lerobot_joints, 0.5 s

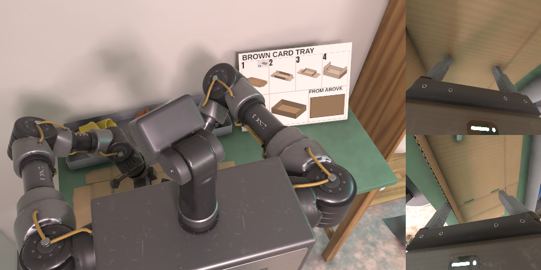R joints 88 -10 -127 120 -73 -34 -44, 376 -49 83, 34 -2 -94, 94 -7 34, 110. L joints 80 16 -123 94 -41 -7 70, 462 76 17, -2 -26 -97, 100 -8 0, 96. Torso joints 874. Base. Camera -244 54 1203, 59 -14 -79, -25 -97 -2
{"right_j1.pos": 87.8, "right_j2.pos": -10.2, "right_j3.pos": -127.2, "right_j4.pos": 119.6, "right_j5.pos": -72.7, "right_j6.pos": -34.0, "right_j7.pos": -44.0, "right_grip.pos": 100, "left_j1.pos": 79.8, "left_j2.pos": 15.7, "left_j3.pos": -122.5, "left_j4.pos": 93.6, "left_j5.pos": -40.8, "left_j6.pos": -7.1, "left_j7.pos": 70.4, "left_grip.pos": 87, "t1.pos": 874.0, "forward.pos": 0.0, "left.pos": 0.0, "turn_left.pos": 0.0}

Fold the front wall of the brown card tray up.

{"right_j1.pos": 86.8, "right_j2.pos": -12.1, "right_j3.pos": -127.9, "right_j4.pos": 120.7, "right_j5.pos": -74.2, "right_j6.pos": -34.7, "right_j7.pos": -40.3, "right_grip.pos": 100, "left_j1.pos": 79.0, "left_j2.pos": 15.5, "left_j3.pos": -122.9, "left_j4.pos": 92.7, "left_j5.pos": -40.3, "left_j6.pos": -7.1, "left_j7.pos": 69.6, "left_grip.pos": 87, "t1.pos": 873.4, "forward.pos": 0.1, "left.pos": 0.0, "turn_left.pos": 0.0}
